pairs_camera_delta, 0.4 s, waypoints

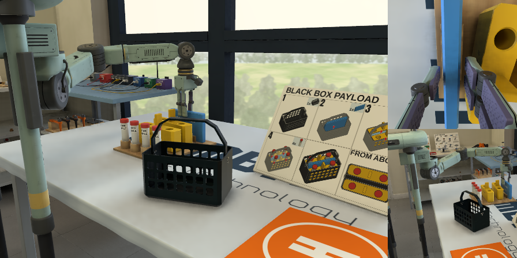R -31 -75 1482, 1 97 24, -68 19 -71, 33. Base. Camera 414, -1 -97 -24

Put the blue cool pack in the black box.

position x=+0 y=+0 z=+0 grip=-33 | base forward=+0 left=+0 turn_left=+0.0
